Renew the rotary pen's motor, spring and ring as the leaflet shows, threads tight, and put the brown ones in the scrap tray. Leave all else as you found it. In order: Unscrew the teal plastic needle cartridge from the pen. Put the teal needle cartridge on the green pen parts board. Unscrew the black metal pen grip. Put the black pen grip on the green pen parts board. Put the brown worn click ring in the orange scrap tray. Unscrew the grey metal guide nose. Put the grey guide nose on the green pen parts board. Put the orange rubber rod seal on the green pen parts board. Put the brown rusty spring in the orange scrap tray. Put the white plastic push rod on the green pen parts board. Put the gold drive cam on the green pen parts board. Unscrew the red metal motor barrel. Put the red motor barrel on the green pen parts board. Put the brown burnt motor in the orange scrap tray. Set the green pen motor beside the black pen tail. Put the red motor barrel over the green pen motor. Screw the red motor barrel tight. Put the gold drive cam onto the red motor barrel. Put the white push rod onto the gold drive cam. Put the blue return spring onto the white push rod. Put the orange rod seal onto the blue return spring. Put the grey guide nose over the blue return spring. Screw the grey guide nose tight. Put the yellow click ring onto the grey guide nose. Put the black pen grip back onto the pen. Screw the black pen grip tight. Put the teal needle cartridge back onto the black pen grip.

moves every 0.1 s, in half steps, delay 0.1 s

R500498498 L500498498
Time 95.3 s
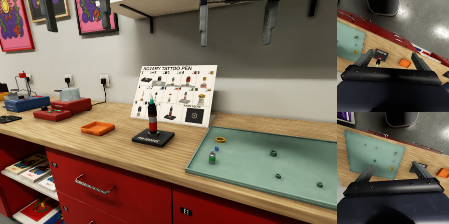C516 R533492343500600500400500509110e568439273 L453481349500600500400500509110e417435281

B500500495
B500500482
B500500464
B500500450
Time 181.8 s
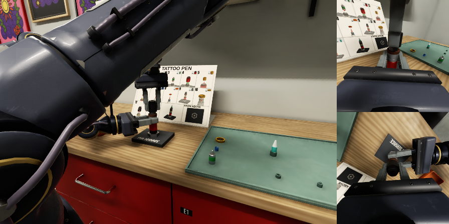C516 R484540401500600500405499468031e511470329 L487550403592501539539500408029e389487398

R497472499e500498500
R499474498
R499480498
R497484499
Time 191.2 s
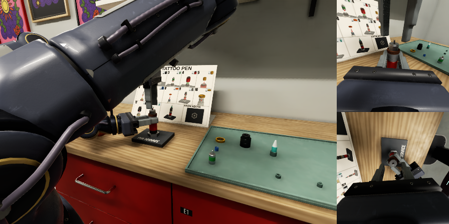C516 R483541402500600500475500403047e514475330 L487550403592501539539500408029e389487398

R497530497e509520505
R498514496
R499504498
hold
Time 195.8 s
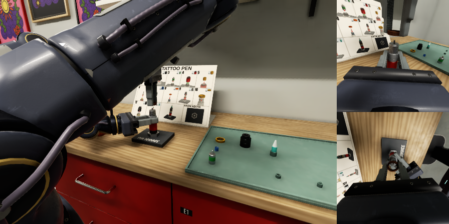C516 R484536402500600500475500403031e513473329 L487550403592501539539500408029e389487398

R499498498
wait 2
R493488499502490499500 L497498499500500500514
R487476501502478499500 L497498499500500500513
R473466507500472500500
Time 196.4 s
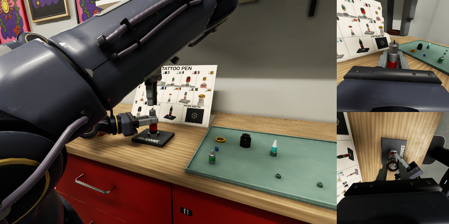C516 R483534402500600500480500402031e513473329 L487550403592501539539500408029e389487398

R459464515500472500500e477504529
R442466522500472500500
R431470527500474500500
R418476528500474500500
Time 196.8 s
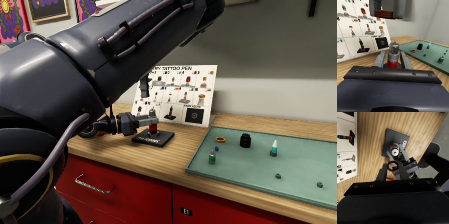C516 R474527406500600500501500400031e506473336 L486550403592501539539500408042e389487398

R416484527500474500500
R418492528500472500500e444516547 L499502498501500502500
R417496529500472500500 L499506498499500503500
R417504529502474499500 L499512498498500505500
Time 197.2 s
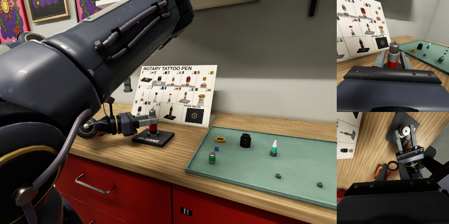C516 R456525412500600500521500402031e494475346 L486550403592501539539500408042e389487398

R413510526502474499500 L499516498498500505500
R415518525500472500500 L499516498497500508500
R418526526500472500500e432532540 L499516498497500508500
R424536526502472499500 L499512498498500505500
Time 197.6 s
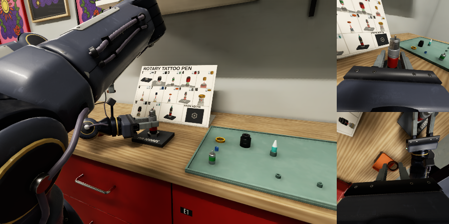C516 R438528418500600499541499409031e479479355 L486554403592507539539500408042e390487398

R432544524503474501500 L499508498500500504500
R438552524501474502500 L498504496499500503500
R446560521500472500500
R455570517502472499500
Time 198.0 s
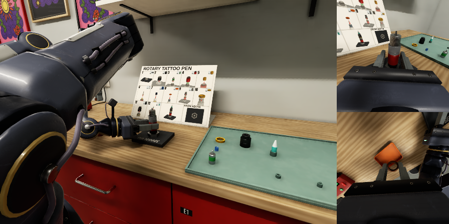C516 R424538424500600499558499419031e466487360 L486555403592509539539500408042e390487398

R466576512503474501500
R479570507501474502500e487546514
R486558504500474500500
R494544500502474499500
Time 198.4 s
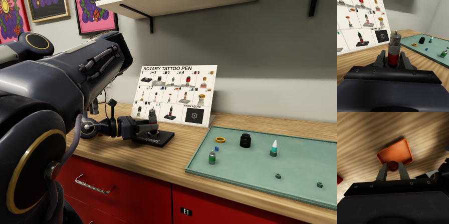C516 R417553426500600499573500432031e462496363 L486555403592509539539500408042e390487398

R497532499503474501500
R501516497501484502500 L501498497
R501504497500494500500
hold
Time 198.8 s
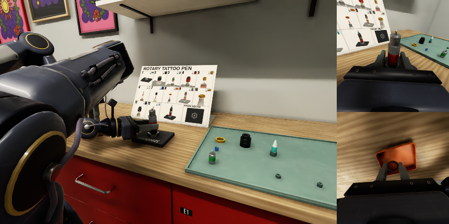C516 R417559427500600500582500443031e463498363 L486555403592509539539500408042e390487398

hold
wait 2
R500498496
hold
hold
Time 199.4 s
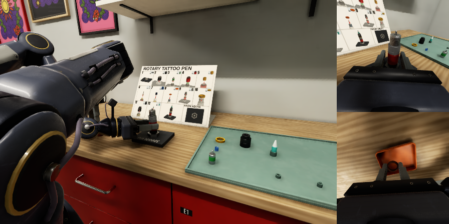C516 R417559427500600500582500443031e463498363 L486555403592509539539500408042e390487398

hold
R501504497
R503512497
R504520498
R502522499
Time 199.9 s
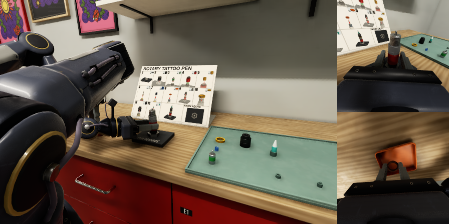C516 R417561426500600500582500443031e463499364 L486555403592509539539500408042e390487398

R502526499
R501526497
R501522497
R501516497
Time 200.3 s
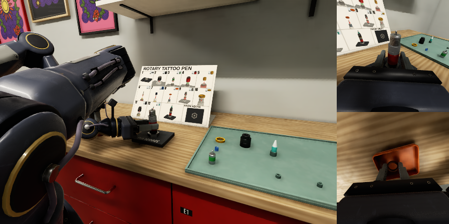C516 R417567427500600500582500443031e464501364 L486555403592509539539500408042e390487398

hold
R501500497
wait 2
R499498498500500500508
hold
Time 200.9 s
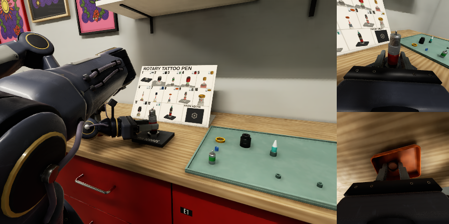C516 R417569427500600500582500443031e464502364 L486555403592509539539500408042e390487398

hold
hold
R501486497
R502466499
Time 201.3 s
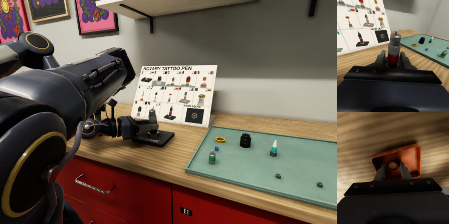C516 R417568427500600500582500443039e464501364 L486555403592509539539500408042e390487398

R502452499
R499446498e497484497
R498458496
R500480496
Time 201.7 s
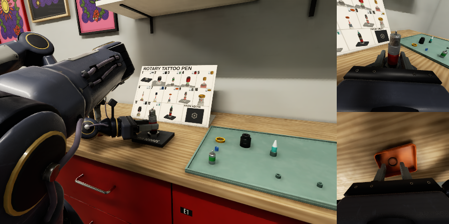C516 R417559427500600500582500443039e463497363 L486555403592509539539500408042e390487398

hold
hold
hold
R499494498500516500500
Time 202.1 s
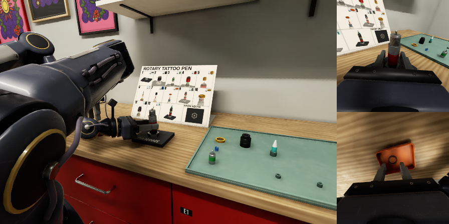C516 R417558427500600500582500443039e463497363 L486555403592509539539500408042e390487398

R499490498500532500500
R501484497500538500500
R503480497500538500500
R503474497500540500500
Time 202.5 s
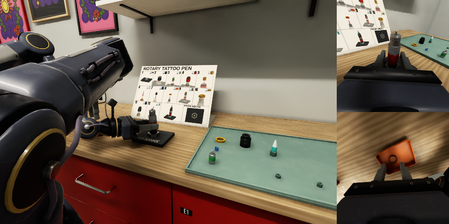C516 R417555427500600500565500424039e463495363 L486555403592509539539500408042e390487398

R503470497500540500500
R503468497500538500500
R503468497500538500500
R505468496500538500500
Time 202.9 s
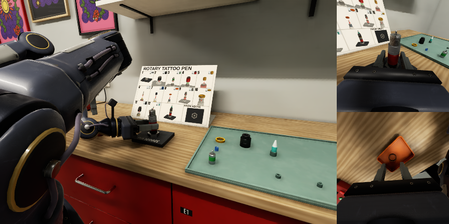C516 R418549427500600500541500409039e462492362 L486555403592509539539500408042e390487398

R506468493500540500500
R510472493502538499500e507492497
R512472493502538499500
R514474492500538500500
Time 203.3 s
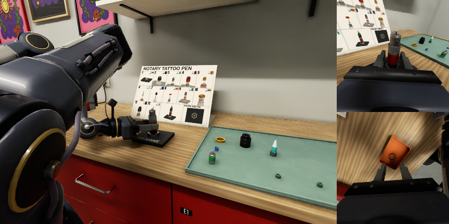C516 R420543426500600500513500401039e464489361 L486555403592509539539500408042e390487398

R512472493500538500500
R514474492500538500500
R516474491500538500500
R518474490500538500500
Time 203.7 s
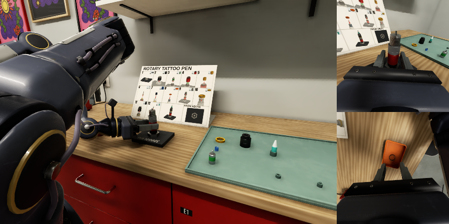C516 R423537425500600500484500401039e466485359 L486555403592509539539500408042e390487398

R518474490500538500500
R519476490500538500500
R521480489500538500500
R521482489500538500500
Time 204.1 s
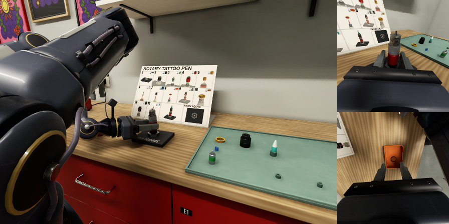C516 R427532423500600500457500410039e469481357 L486555403592509539539500408042e390487398

R521482489500538500504e519494494
R523482488500538500500
R526482489500540500500
R525484487500538500500
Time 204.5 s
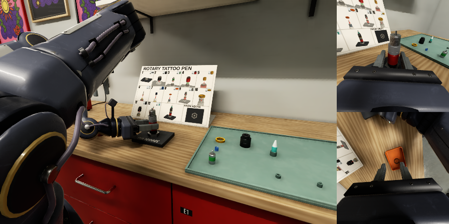C516 R432529421500600500433500426043e473478355 L486555403592509539539500408042e390487398

R525486487500538500500
R525488487498538501500
R525488487500538500500
R527490487500540500500
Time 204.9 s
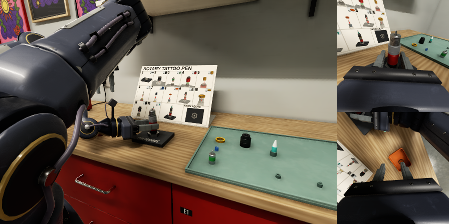C516 R437526419500600500415500448043e478475352 L486555403592509539539500408042e390487398

R527490487500540500503
R525492487500538500500e522496491
R525492487500536500500
R527494487500536500500
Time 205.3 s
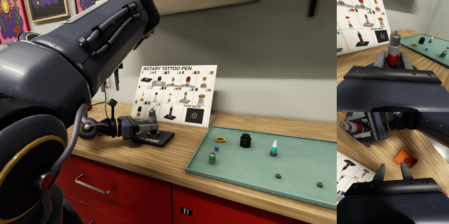C516 R443525417500600500403500475046e483472350 L486555403592509539539500408042e390487398

R528494488500538500497
R528494488500538500500
R527494487500538500500
R527494487500538500500
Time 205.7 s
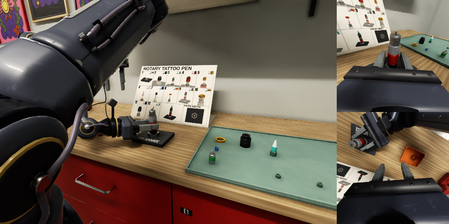C516 R449524415500600500400500503046e487470346 L486555403592509539539500408042e390487398

R526496489500536500500
R517496493500524500500
hold
hold
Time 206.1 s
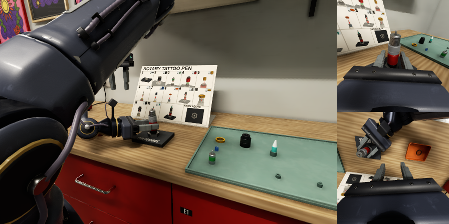C516 R453523413500600500402500521043e489468344 L486555403592509539539500408042e390487398

hold
hold
R499500498500500500503
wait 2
R499498498500498500497
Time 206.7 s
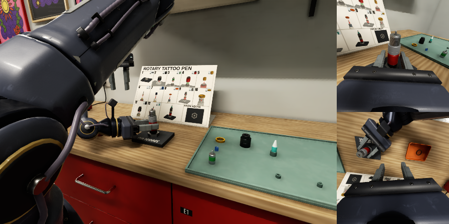C516 R453524414500600500402500521046e489468344 L486555403592509539539500408042e390487398

hold
hold
R511498491500518500500
R523498488500534500500
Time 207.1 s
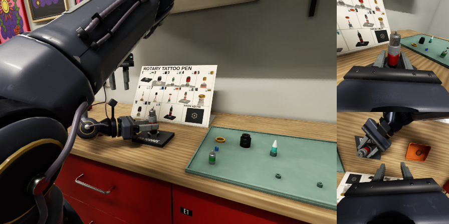C516 R453523413500600499403500525043e489468343 L486555403592509539539500408042e390487398

R527498487502538499500e520496485
R525500487500538500500
R527500487500540500500
R527500487500538500503
